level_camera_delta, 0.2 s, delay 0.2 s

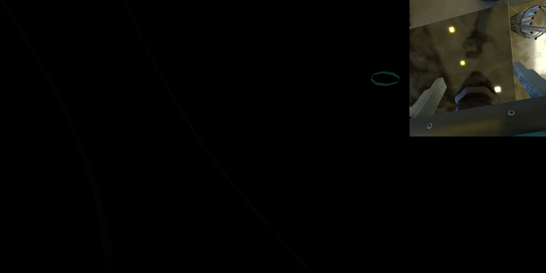R 266 109 131, 0 100 0, -79 0 61, 110. Camera 424, 0 44 90, 100 0 0

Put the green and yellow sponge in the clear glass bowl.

R434511547500493500496
